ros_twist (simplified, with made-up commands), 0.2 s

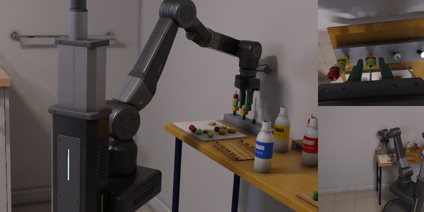R 583 -286 902, 0 0 -100, -65 -76 0, 37. Base. Camera -1405 -838 1352, 88 41 -22, 43 -90 4

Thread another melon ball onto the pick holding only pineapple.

twist: {linear: {x: 0.000, y: 0.000, z: 0.000}, angular: {x: 0.00, y: 0.00, z: 0.00}}
gripper: {position: 0.038}
cmd_vel: {linear: {x: 0.000, y: 0.000}, angular: {z: 0.00}}
